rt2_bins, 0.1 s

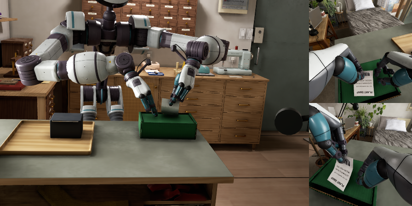R 783 101 955, 8 47 -88, 99 -16 1, 0, tips 22 46 154, 25 70 155, 9 54 93. L 813 171 1008, -23 -38 -90, -97 14 19, 0, tips 21 -51 153, 25 -65 154, 9 -56 78. Base. Camera 2190 -320 1361, -93 28 -24, 27 96 6

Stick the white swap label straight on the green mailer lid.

0 122 127 130 133 127 128 255 128 128 128 128 127 128 128 128 128 129 128 127 130 135 133 255 129 127 128 128 127 128 128 128 128 128 128 128
